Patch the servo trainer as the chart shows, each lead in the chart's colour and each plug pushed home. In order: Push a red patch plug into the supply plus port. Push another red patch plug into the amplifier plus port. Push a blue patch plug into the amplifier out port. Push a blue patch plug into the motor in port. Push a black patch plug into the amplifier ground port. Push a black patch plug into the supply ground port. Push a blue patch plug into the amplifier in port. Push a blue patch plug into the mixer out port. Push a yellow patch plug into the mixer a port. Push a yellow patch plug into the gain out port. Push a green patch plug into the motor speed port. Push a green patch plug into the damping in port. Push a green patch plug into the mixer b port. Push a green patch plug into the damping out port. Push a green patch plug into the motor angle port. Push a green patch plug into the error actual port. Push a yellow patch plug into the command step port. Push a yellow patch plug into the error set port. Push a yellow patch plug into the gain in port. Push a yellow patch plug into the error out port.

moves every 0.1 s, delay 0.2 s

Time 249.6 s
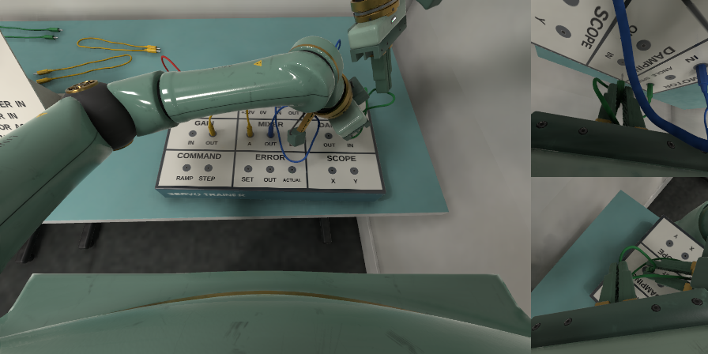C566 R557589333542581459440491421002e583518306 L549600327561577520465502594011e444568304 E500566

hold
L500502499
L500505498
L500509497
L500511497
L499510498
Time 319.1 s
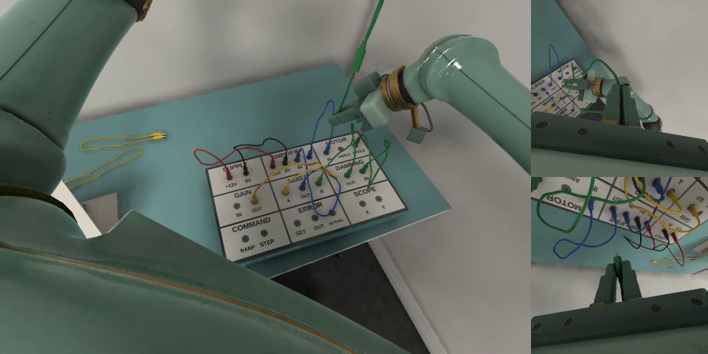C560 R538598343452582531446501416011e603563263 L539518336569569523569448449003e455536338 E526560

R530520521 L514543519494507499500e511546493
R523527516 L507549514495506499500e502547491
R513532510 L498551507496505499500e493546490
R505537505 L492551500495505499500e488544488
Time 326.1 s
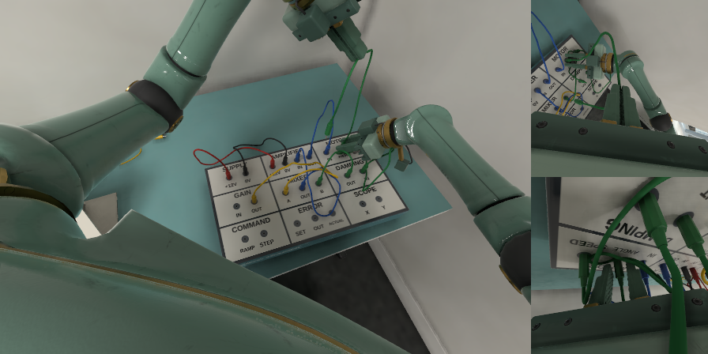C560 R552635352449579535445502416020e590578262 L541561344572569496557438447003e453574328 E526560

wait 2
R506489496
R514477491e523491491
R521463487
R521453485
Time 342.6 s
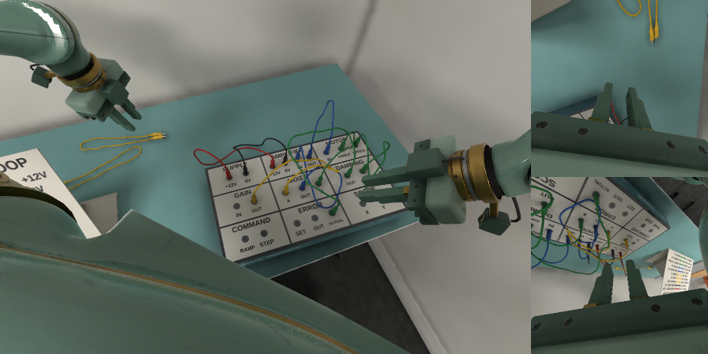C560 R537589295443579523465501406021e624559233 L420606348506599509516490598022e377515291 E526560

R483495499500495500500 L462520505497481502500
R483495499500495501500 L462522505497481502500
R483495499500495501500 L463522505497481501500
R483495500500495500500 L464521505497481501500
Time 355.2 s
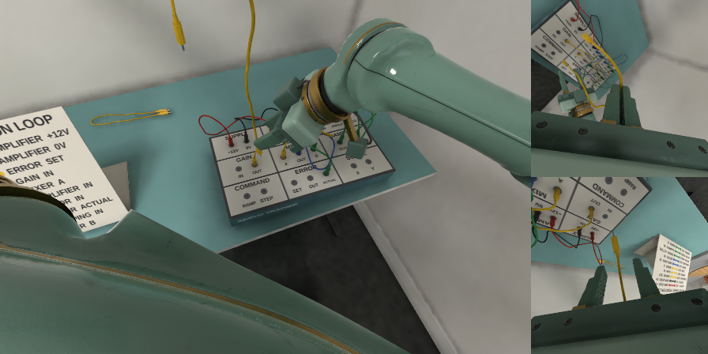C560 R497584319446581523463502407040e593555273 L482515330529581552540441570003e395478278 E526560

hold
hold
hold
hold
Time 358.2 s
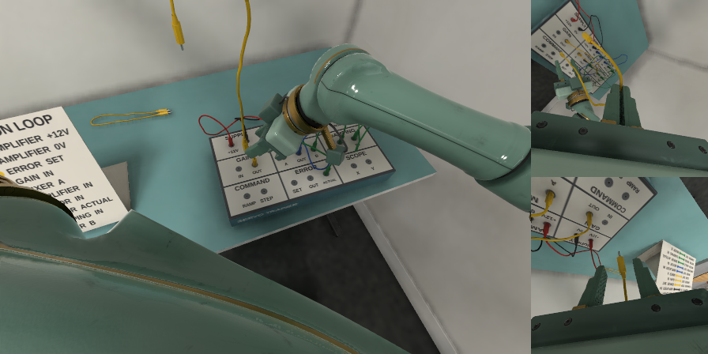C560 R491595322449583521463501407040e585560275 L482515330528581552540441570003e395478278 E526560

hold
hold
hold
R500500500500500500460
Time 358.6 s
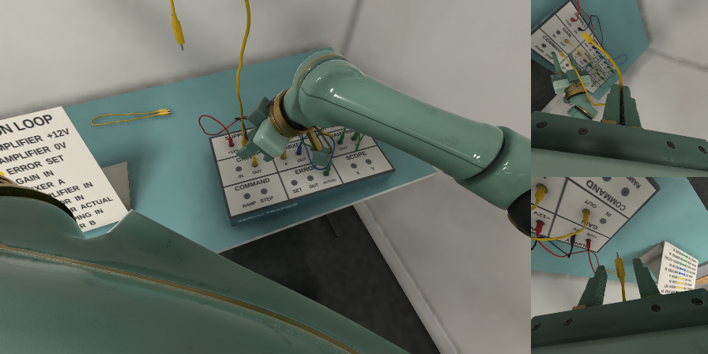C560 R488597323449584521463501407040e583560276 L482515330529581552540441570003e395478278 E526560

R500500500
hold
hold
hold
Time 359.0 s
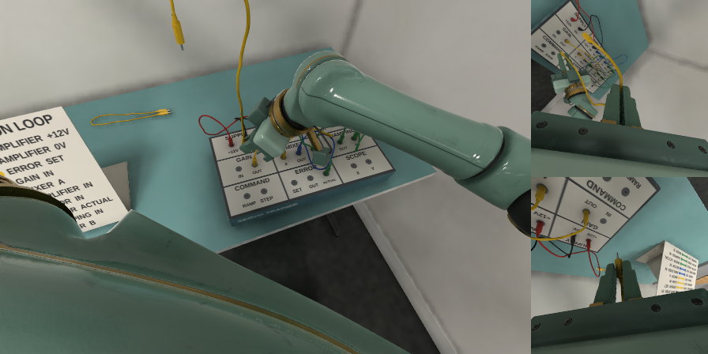C560 R488597323449584521463501407011e583560276 L482515330529581552540441570003e395478278 E526560

hold
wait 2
R502501498 L502504501500505500500
R504503496500500501500 L504509502499510500500
R506505494 L506514504499515500500
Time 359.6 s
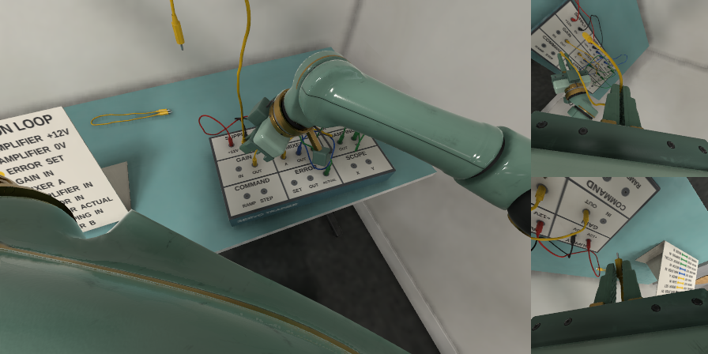C560 R489597323449584521463502407011e583560276 L482516330530581551542441569003e395479279 E526560

R508506493500500501500 L507517505499518500500
R510508494 L507518505498519501500
R510509494500500501500 L507518505498520501500
R509509495 L507518504498520501500
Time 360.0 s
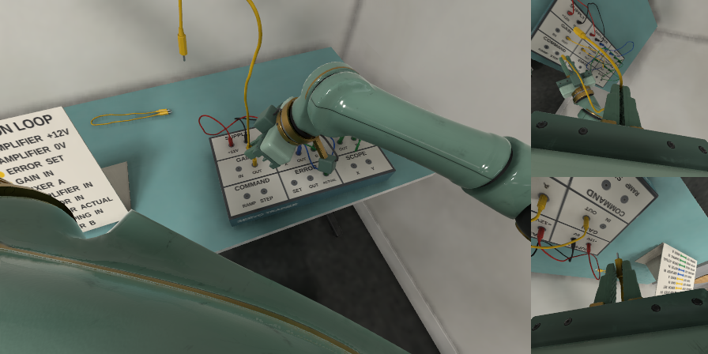C560 R492600321448583522463501407011e587563273 L485523332540582541558443558003e391488289 E526560

R509509495 L505518504499519501500
R507510495 L504519504499519501500
R507511496501500501500 L504520504499519501500
R506512497 L503521504499520501500
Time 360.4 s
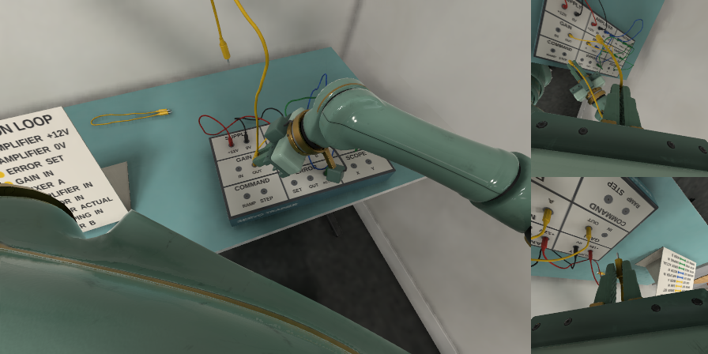C560 R496604318447582522463501407011e590566270 L487532334549584524575445538003e390496299 E526560

R506512497 L501521504499520501500
R504512497 L500522504499519502500
R501513497 L499522504499519502500
R500513499 L498522505499520502500
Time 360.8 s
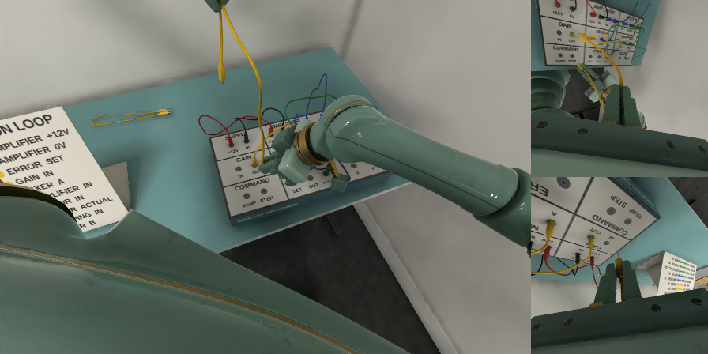C560 R498610317447582522463501407011e592570267 L488541336552585507584448516003e390503305 E526560

R500513500 L497521507500520502500
R500513499 L497520508500520502500
R501513499 L498519507500519502500
R501513500 L498519506500519502500
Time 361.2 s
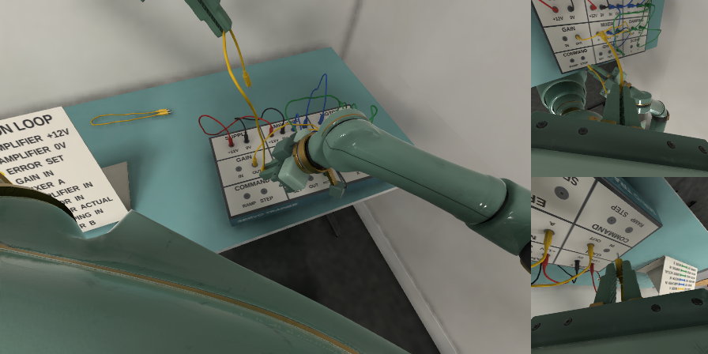C560 R498615317447582522463501407011e592573265 L487549338550586493586450494003e393506311 E526560

R500513500 L498518506500519502500
R500512500 L497518506500520502500
R499512500 L498517505501520502500
R499512499 L499515504501518502500
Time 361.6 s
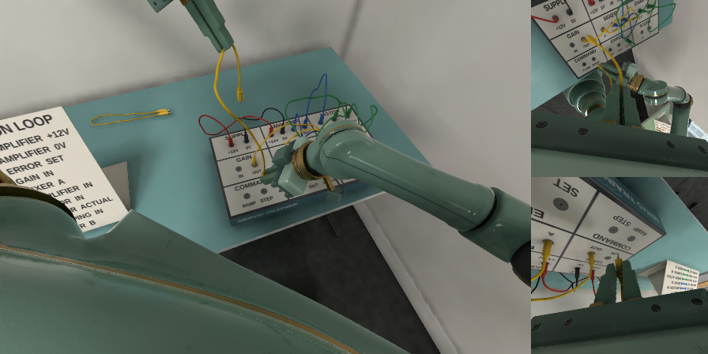C560 R498621317447582522463501407011e591576264 L486558341543588478581452467003e399507316 E526560

R500511499 L500513502501516501500
R500509499 L500510500500512501500
R500506499 L499508499500509501500
R499503499
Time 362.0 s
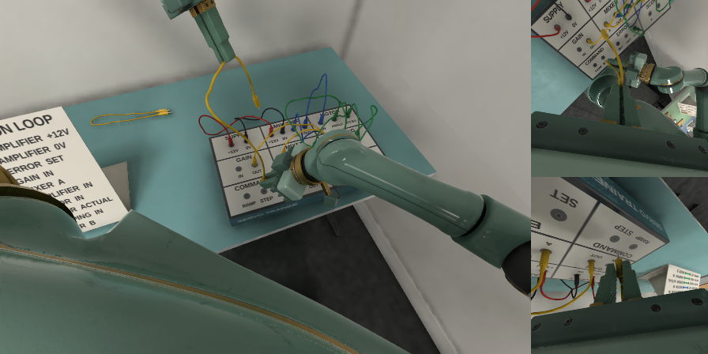C560 R498625317447582522463501407011e590578263 L486563342536589471574454451003e405508321 E526560

hold
hold
hold
L500499499500501500500
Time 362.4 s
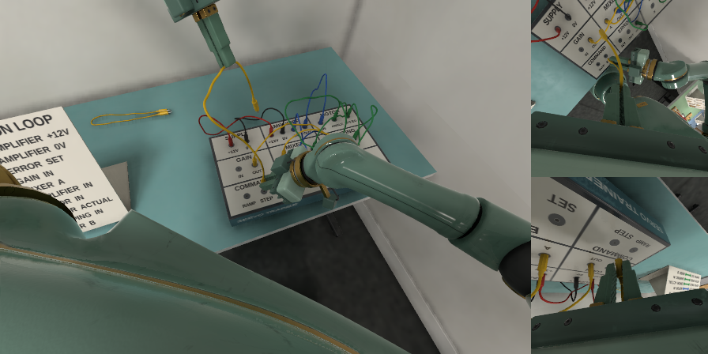C560 R498626317447582522463501407011e589579262 L485564342534589469572454448003e406508322 E526560

hold
hold
L500500500
hold
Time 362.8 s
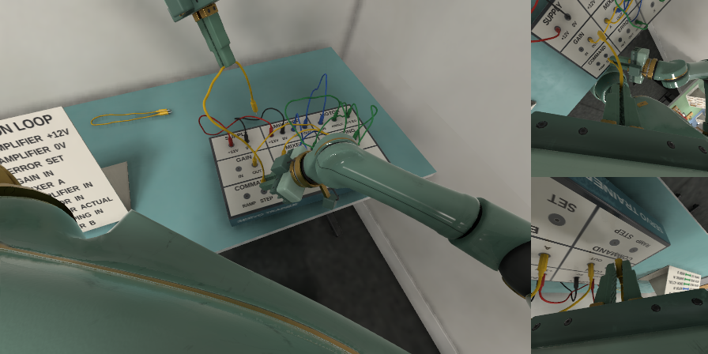C560 R498626317447582522463501407011e589579262 L485564342534589469572454448003e406508322 E526560

hold
hold
R501506500
R502512501
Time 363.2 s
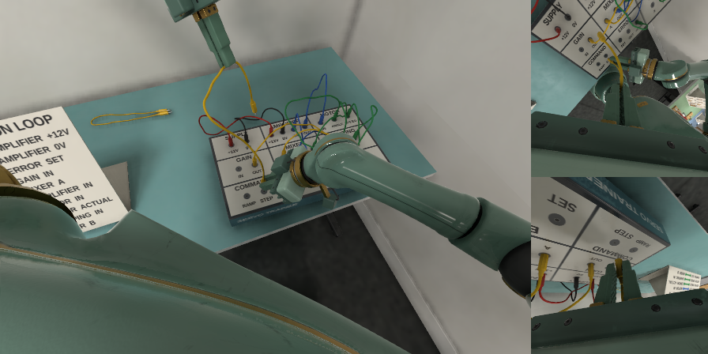C560 R498626317447582522463501407011e589579262 L485564342534589469572454448003e406508322 E526560

R501514501
R500513500
R500512500
R500511499
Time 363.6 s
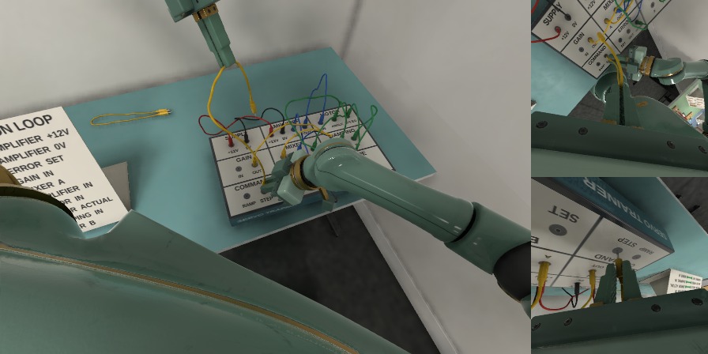C560 R498631318447582522463501407011e588581261 L485564342534589469572454448003e406508322 E526560

R500511500500501500500
R500510500
R500509500
hold
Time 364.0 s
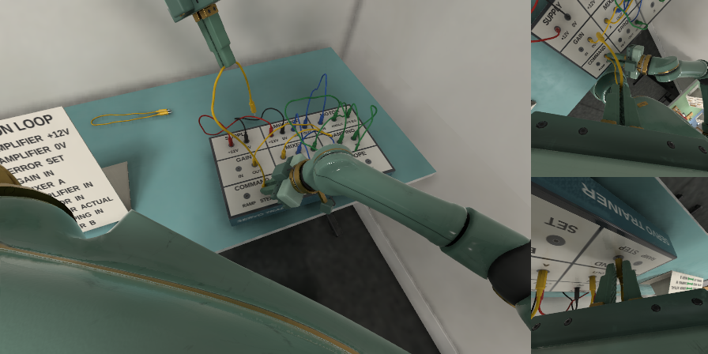C560 R498634318446581523462501407011e588583260 L485564342534589469572454448003e406508322 E526560

hold
R501504499500500499515
R501502499500500499510
R500498500
hold
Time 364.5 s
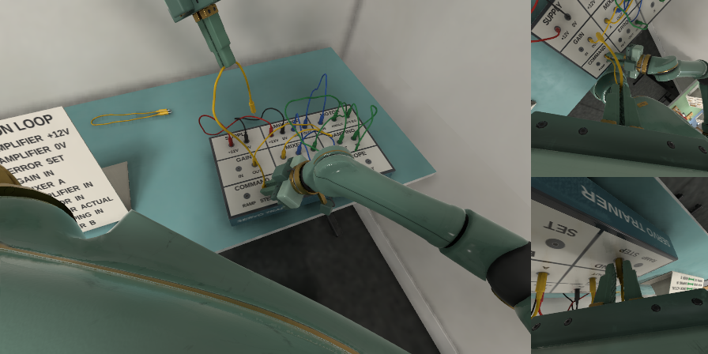C560 R498635317446581523462501407022e588583260 L485564342534589469572454448003e406508322 E526560

hold
hold
hold
hold
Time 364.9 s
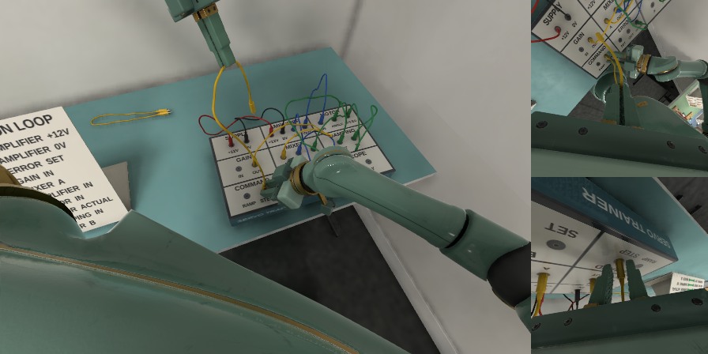C560 R498635317447581523462501407021e588583260 L485564342534589469572454448003e406508322 E526560

R507491496
R514480492
R521469490
R522463489500501500500
R518456493499503500500
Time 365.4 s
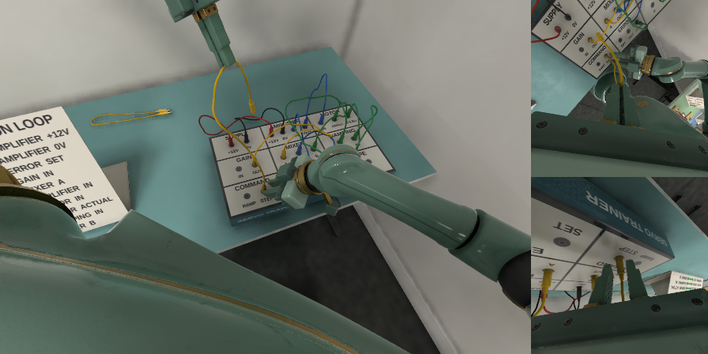C560 R503627315447581523462502407021e594580258 L485564342534589469572454448003e406508322 E526560

R512453498499505500500
R505451505500508500500
R499451512500511500500
R492457521500514500500
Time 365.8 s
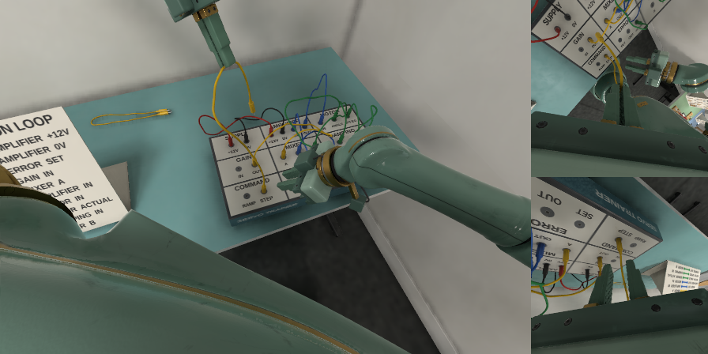C560 R509609314449581527455502411021e602569260 L485564342534589469572454448003e406508322 E526560

R486464529500516500500
R484469533500517500500
R484473533500517500500
R484475533501516500500
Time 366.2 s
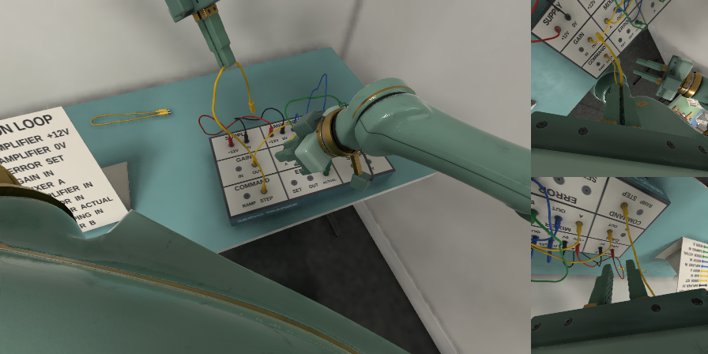C560 R504593326456582537437501423021e596559270 L485564342534589469572454448003e406508322 E526560

R484477531501514500500
R485484525501510500500
R488492518500505500500
R494497510500502501500
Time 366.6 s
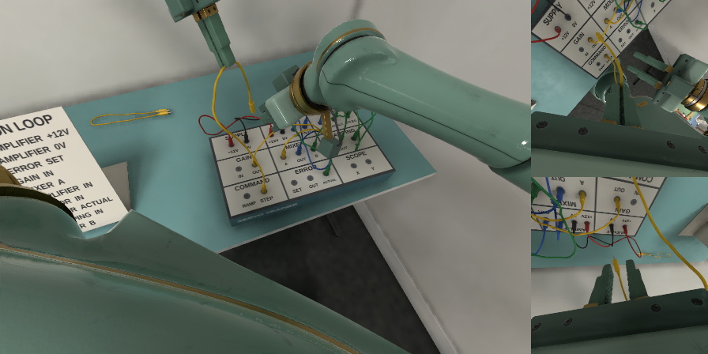C560 R499584338464582545423501436021e584551278 L485564342534589469572454448003e406508322 E526560

hold
R500500500501500500500
R500500499
R499502500501500499519
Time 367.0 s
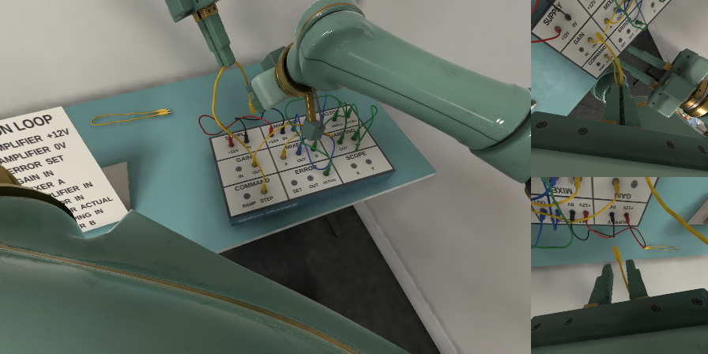C560 R496583342465581546421501438021e581551279 L485564342534589469572454448003e406508322 E526560

R498512506502500498500
R495523513503500496500
R492528517503501495500
R489527519503501496500
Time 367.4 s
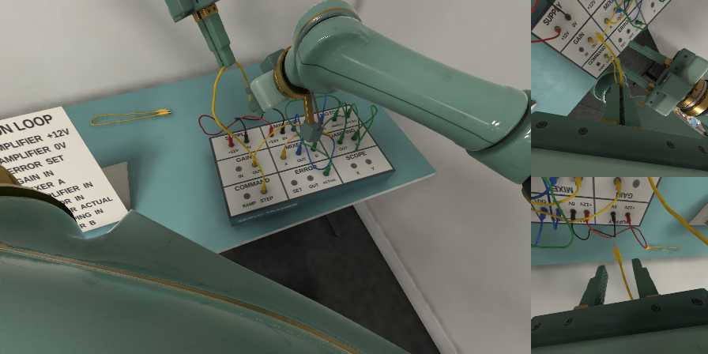C560 R496587344466581548422504438040e579553280 L485564342534589469572454448003e406508322 E526560

R489519517
R491510512501500499500
R495503506
hold
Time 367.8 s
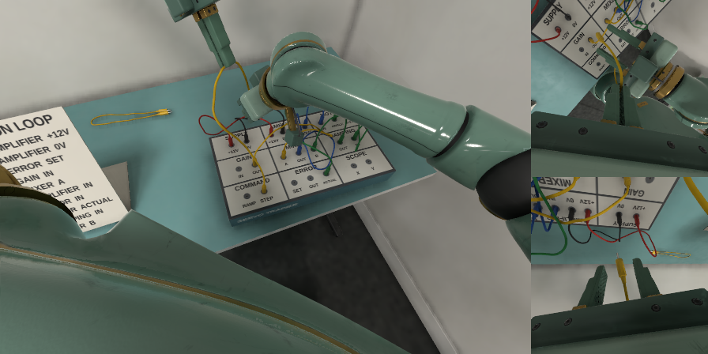C560 R491596351471581550421509439040e570557281 L485564342534589469572454448003e406508322 E526560

hold
hold
R500500499501500500460
hold
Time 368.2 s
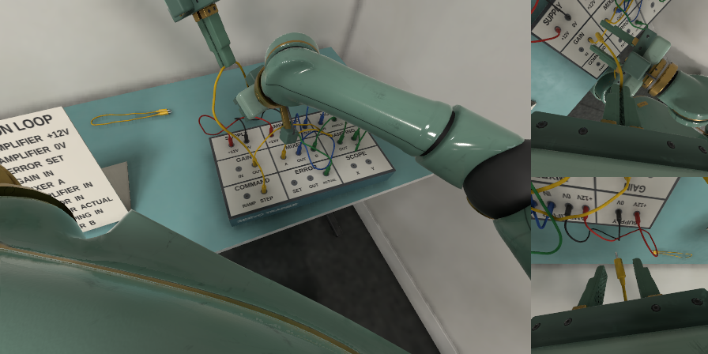C560 R491597352471581550421510439040e570557281 L485564342534589469572454448003e406508322 E526560

R501499499500500500500
R501499500
hold
hold
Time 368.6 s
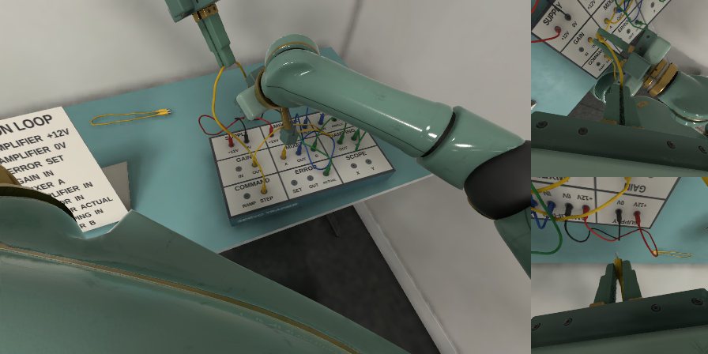C560 R491597352471581551421510439011e570557281 L485564342534589469572454448003e406508322 E526560

hold
R508500490500500501500 L504507493501499500500
R518501479 L509516485501498500500
R527503469499500502500 L516524477501497501500e501508504
R532504464499500503500 L520529472501496501500
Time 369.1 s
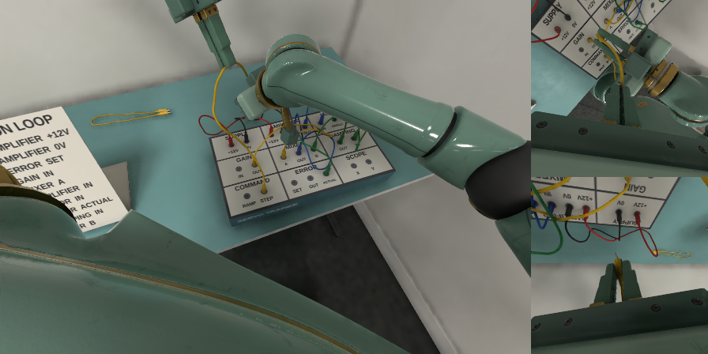C560 R493597350470581551421510439011e576558279 L487566340534589470572454448003e406509322 E526560

R536506463499499504500 L522532469502496500500
R538510464499499504500 L522534467502496500500
R535517467499500503500 L519537470501496500500
R529525472499500503500 L513541477501496500500
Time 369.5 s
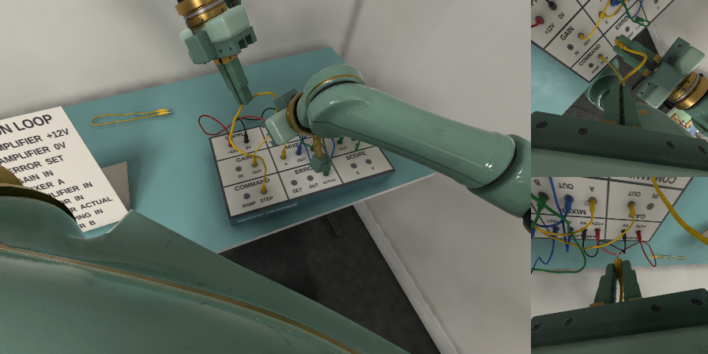C560 R506599335466580550421506439011e594563269 L495579329535590473576456451003e409511325 E526560

R517534483 L504547488501496500500
R506540493 L498549497501497500500e512512510
R500541498 L495547503502497500500e514511509
R501538499500500501500 L495543505502497501500e513512509
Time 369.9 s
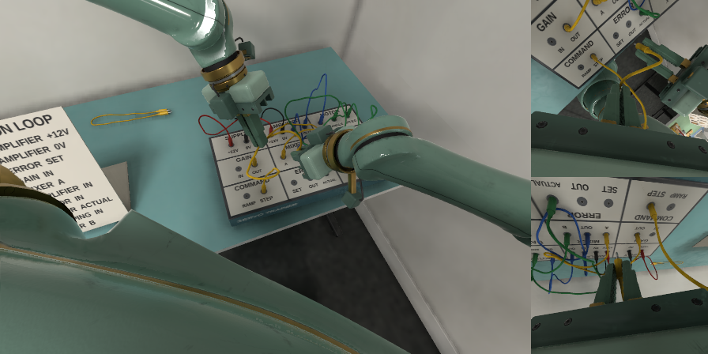C560 R516611326464579550421502439011e601571259 L499597321535590476578457455003e415516330 E526560

R502530499e499512493 L497534503e511513507
R502520499e496508492 L499523501501498500500
R501511499 L499513500
L499504499
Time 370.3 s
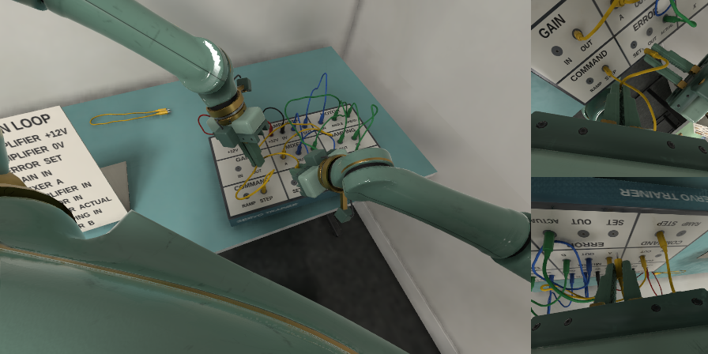C560 R517625326463579549421502438011e600577255 L497613322535591479580459457003e420520333 E526560

R500501499
hold
hold
hold
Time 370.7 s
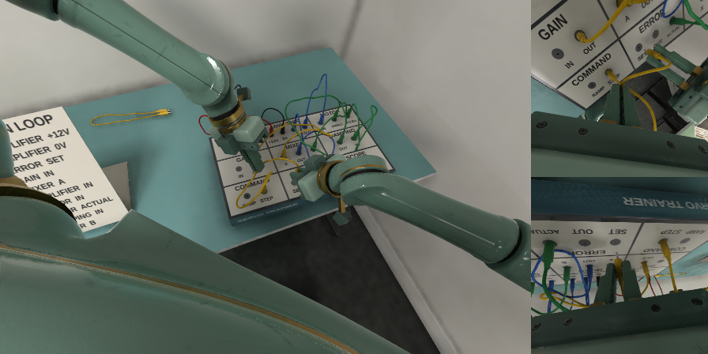C560 R517627326463579549421502439011e600579255 L497616322536591480580459457003e421521333 E526560

R499504500499500499500
R498509500498500498500
R498511499
R499511499
R500511499
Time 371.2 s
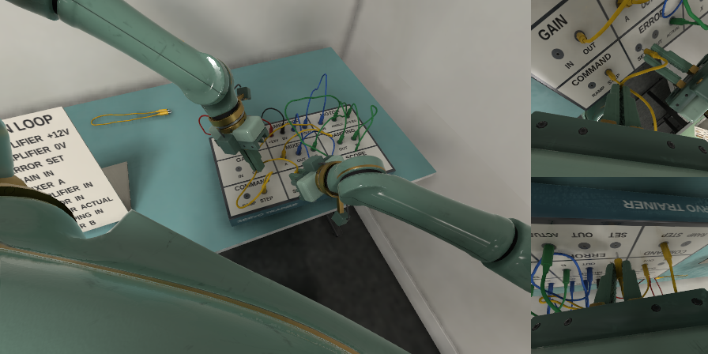C560 R516630326464580548421502438011e598580255 L497616322536591480580459457003e421521333 E526560

R501511500
R501514499
R501517499
hold
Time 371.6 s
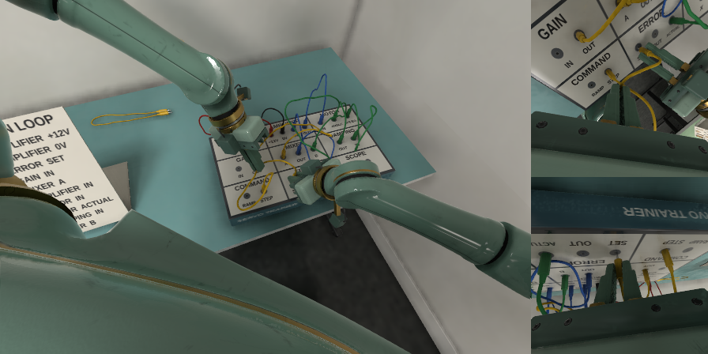C560 R516632326463579549421502438011e598581255 L497616322536591480580459457003e421521334 E526560

hold
R500509500
R500501500
R500494500
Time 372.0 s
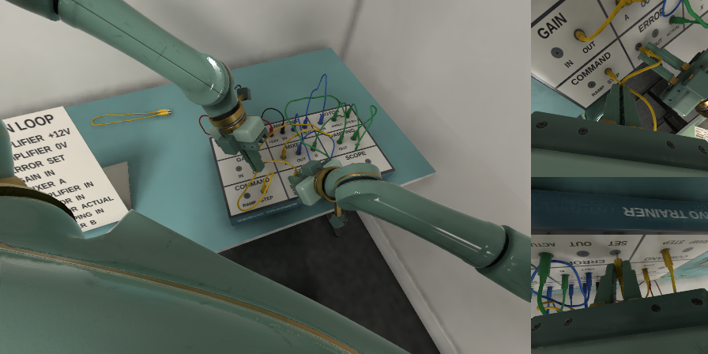C560 R516632326463578550421502438011e598581255 L498616322536591480580459457003e421521334 E526560

R500487500
R501488500
hold
hold
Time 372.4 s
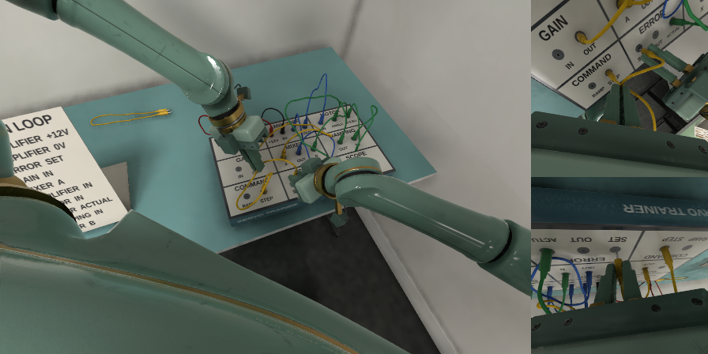C560 R517629326464580548421502438011e599579255 L497616322536591480580459457003e421521333 E526560

hold
hold
R500502499
R500504500
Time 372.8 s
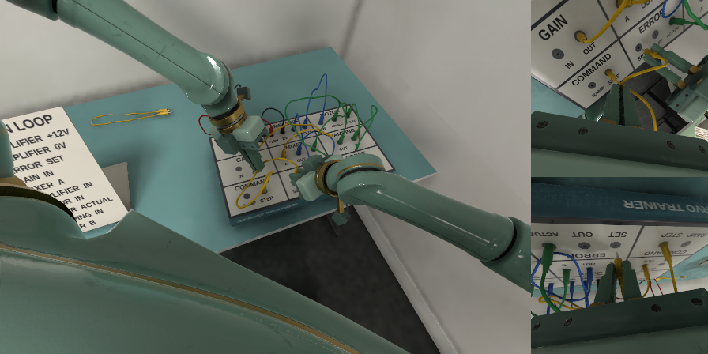C560 R517629326464580548421502438011e599579255 L497616322536591480580459457003e421521333 E526560

R499505500
R499506500
R499507499
R499507499
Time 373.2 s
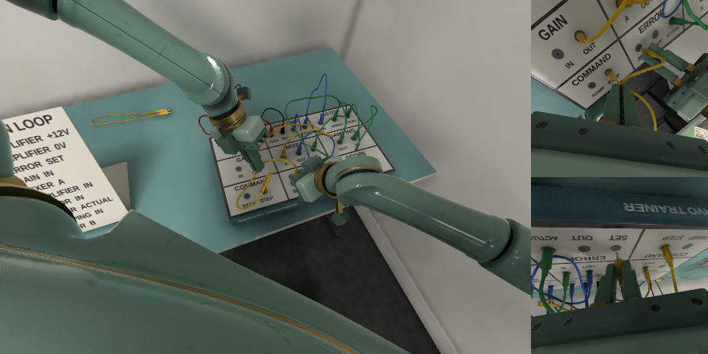C560 R517631326464580548421502439011e598580255 L497616322536591480580459457003e421521333 E526560

R500506500
R500507500
R500508500
hold
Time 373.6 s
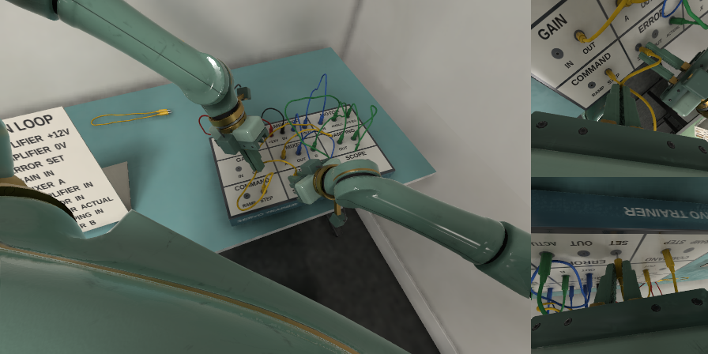C560 R517633326465580549421502439011e597581255 L497616322536591480580459457003e421521333 E526560

hold
hold
R499504500
R499507499
R499508500
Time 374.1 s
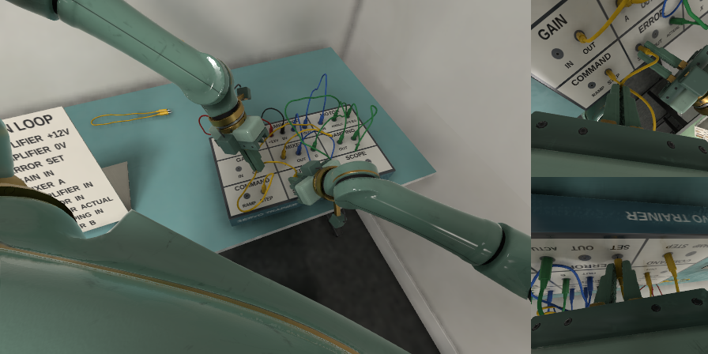C560 R517634326465580548421502439011e597581254 L497616322536591480580459457003e421521333 E526560

R500509500
R500507500
hold
hold
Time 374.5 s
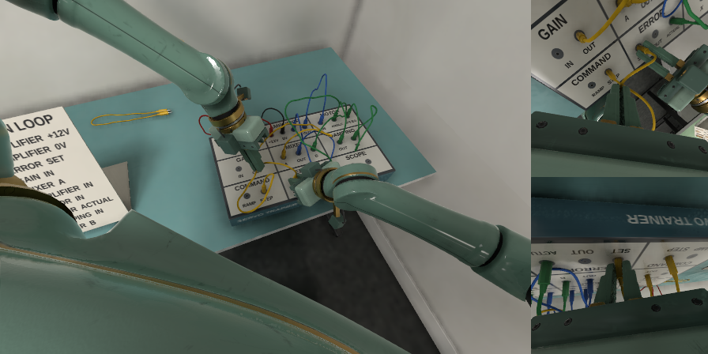C560 R517635326464580549421502439011e597582254 L497616322536591480580459457003e421521333 E526560

R500504500499500499514 L500500500500500500519
R500503500499500499510
hold
hold
R499499499
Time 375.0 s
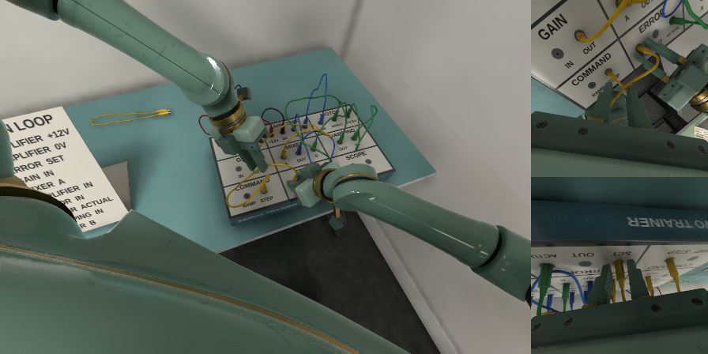C560 R517636326465580548421502439021e597582254 L497616322536591480580459457022e421521333 E526560

hold
hold
L500500500
hold
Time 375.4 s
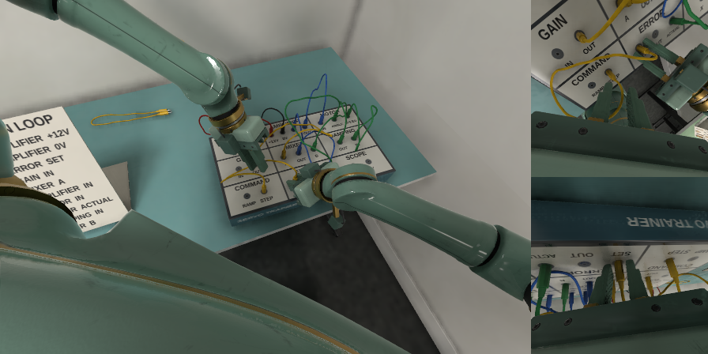C560 R517636326465580548421502439021e597582254 L498616322536591480580459457022e421521333 E526560

hold
hold
hold
hold
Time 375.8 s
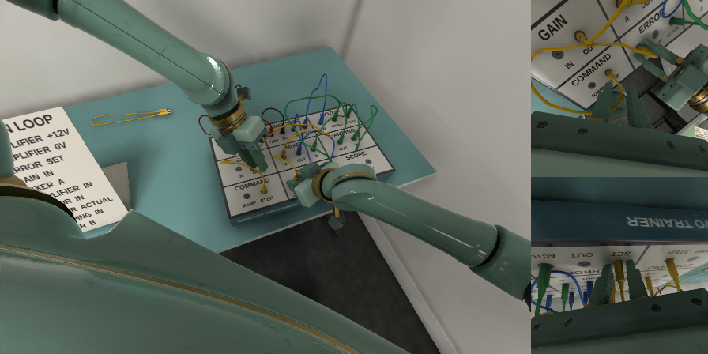C560 R517636326465580548421502438021e597582254 L498616322536591480580459457022e421521333 E526560

hold
hold
hold
hold
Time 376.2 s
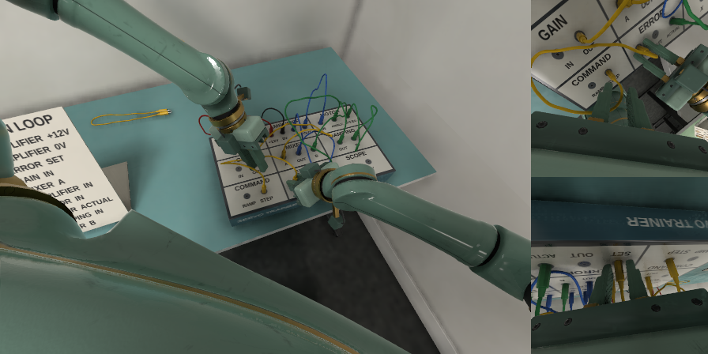C560 R517636326465580548421502438021e597582254 L498616322536591480580459457022e421521333 E526560

R505490494 L496493501
R510479488 L493486504
R514467483 L491479505
R513459481e524478495 L490475506
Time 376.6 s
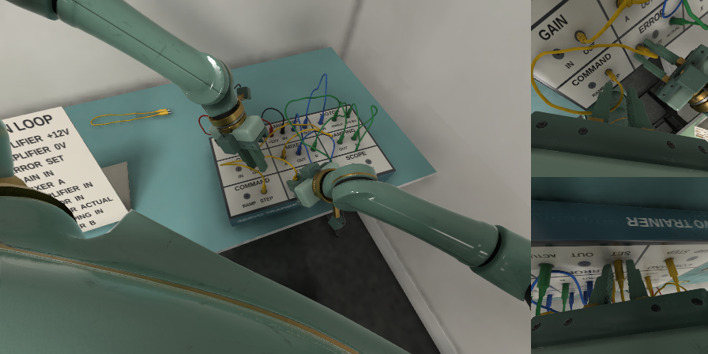C560 R518633324465580548421502438021e600581252 L496614323536591480580459457022e418520332 E526560

R509453484499500500500e521472502 L490473507
R505450489 L491473506500499501500
R503449493498499500500 L494473503499498501500
R503450494 L497473501499497501500
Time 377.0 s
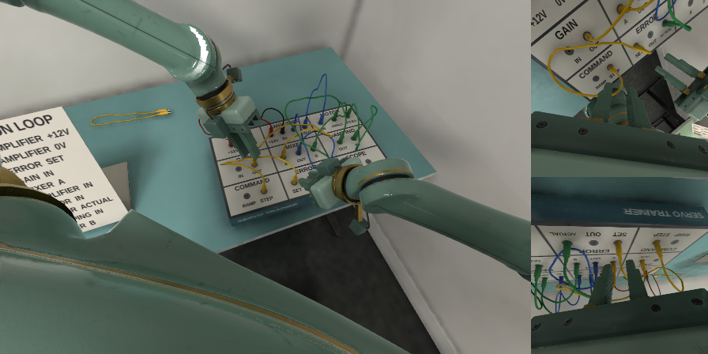C560 R523613317465580548421502439021e608570252 L492602326536591480581459458022e410516327 E526560

R503450496499499499500 L503473499499495502500
R502449497498499499500 L509474496498493502500
R501453497497499499500 L513479494498492502500
R500460496496499498500 L514484494498492502500
